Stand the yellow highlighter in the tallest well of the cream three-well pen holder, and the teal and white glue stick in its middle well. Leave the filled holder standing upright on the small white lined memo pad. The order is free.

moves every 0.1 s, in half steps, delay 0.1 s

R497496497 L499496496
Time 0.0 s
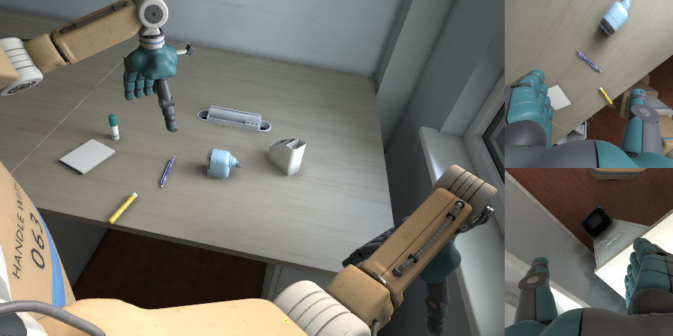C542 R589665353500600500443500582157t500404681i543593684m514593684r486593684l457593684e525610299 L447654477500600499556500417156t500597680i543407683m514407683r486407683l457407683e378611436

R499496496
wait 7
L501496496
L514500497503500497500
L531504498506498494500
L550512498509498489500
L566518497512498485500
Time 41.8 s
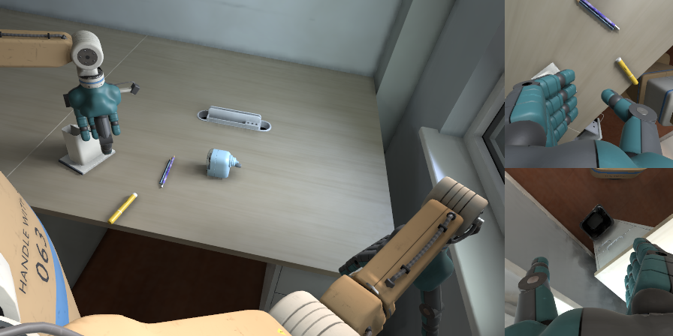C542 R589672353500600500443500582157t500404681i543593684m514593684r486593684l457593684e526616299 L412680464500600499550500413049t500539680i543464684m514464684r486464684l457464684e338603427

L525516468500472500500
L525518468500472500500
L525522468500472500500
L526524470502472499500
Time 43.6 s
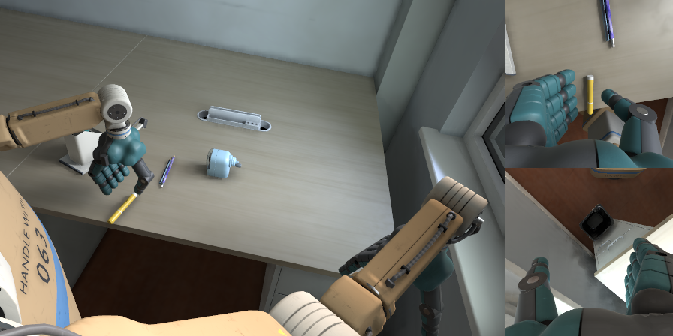C542 R589672353500600500443500582157t500404681i543593684m514593684r486593684l457593684e525616299 L429700445500600500593500464049t500539680i543464684m514464684r486464684l457464684e356640405

L501508497
L501516497t500499500i500501500m500501500r500501500l500501500
L499522498t500495499i500502499m500502499r500502499l500502499
L499524496t500499500i500501500m500501500r500501500l500501500
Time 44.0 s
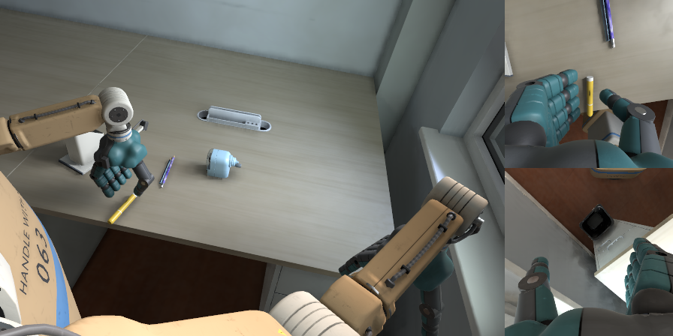C542 R589672353500600500443500582157t500404681i543593684m514593684r486593684l457593684e526616299 L430704445500600500593500464040t500535680i543469684m514469684r486469684l457469684e358642403

L501524496t500496499i500503499m500503499r500503499l500503499
L501524496t500494498i500504499m500504499r500504499l500504499
L501522496t500499500i500501500m500501500r500501500l500501500
L501518497t500501501i500499501m500499501r500499501l500499501
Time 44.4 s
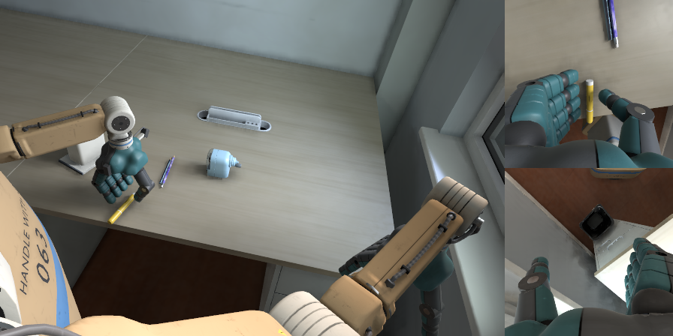C542 R589672353500600500443500582157t500404681i543593684m514593684r486593684l457593684e526616299 L430709445500600500593500464035t500532679i543471683m514471683r486471683l457471683e359644401

L501512497i500498501m500498501r500498501l500498501
L499506498
hold
hold
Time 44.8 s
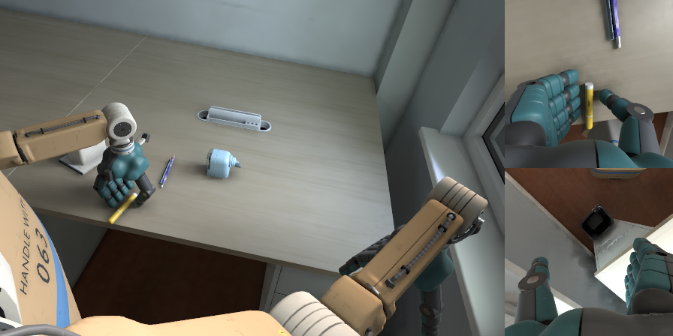C542 R589672352500600500443500582157t500404681i543593684m514593684r486593684l457593684e526616299 L430713445500600500593500464036t500532680i543470684m514470684r486470684l457470684e361645399

hold
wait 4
L499498498t500495500i500505500m500505500r500505500l500505500
L500500500
Li500505500m500505500r500505500l500505500
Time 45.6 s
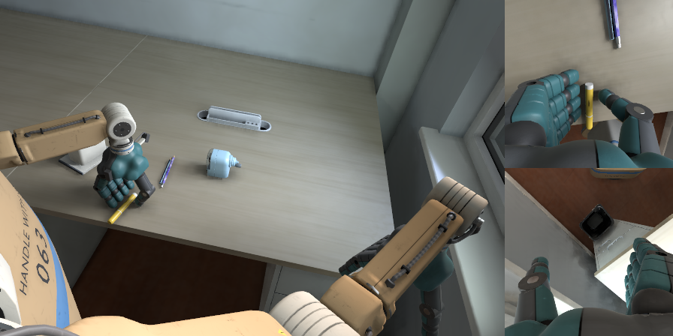C542 R589672352500600500443500582157t500404681i543593684m514593684r486593684l457593684e526616299 L430713445500600500593499464031t500531680i543474684m514474684r486474684l457474684e360645399

Lt500495500i500505500m500505500r500505500l500505500
Lt500495500i500505500m500505500r500505500l500505500
Li500505500m500505500r500505500l500505500
Lt500495500i500505500m500505500r500505500l500505500
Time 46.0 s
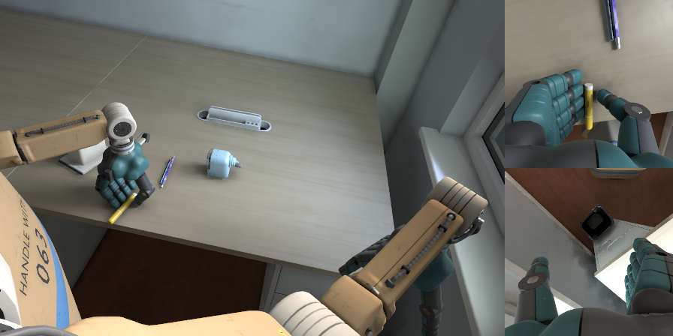C542 R589672352500600500443500582157t500404681i543593684m514593684r486593684l457593684e525616299 L431713445500600500593499464023t500528680i543478684m514478684r486478684l457478684e361645399

Lt500495500i500505500m500505500r500505500l500505500
L497500497i500505500m500505500r500505500l500505500
Lt500495500i500505500m500505500r500505500l500505500
Lt500495500i500505500m500505500r500505500l500505500
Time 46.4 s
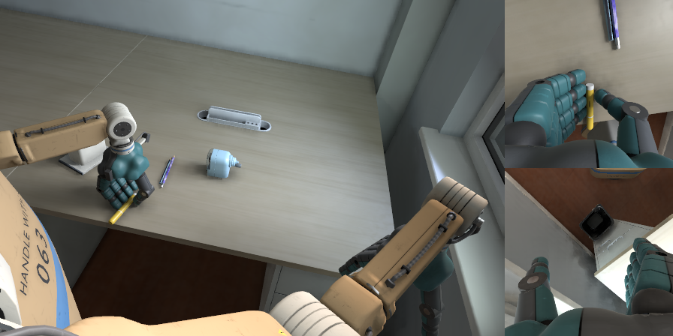C542 R589672353500600500443500582157t500404681i543593684m514593684r486593684l457593684e525616299 L431713445501600500593499464013t500524680i543485684m514485684r486485684l457485684e360645399

Lt500495500i500505500m500505500r500505500l500505500
Lt500501500i500506500m500501500r500502500l500506500
L497500497t500499499i500501499m500501499l500501499
Lt500495498i500502499m500502499r500502499l500502499
Lt500493498m500501499r500501499l500501499
hold
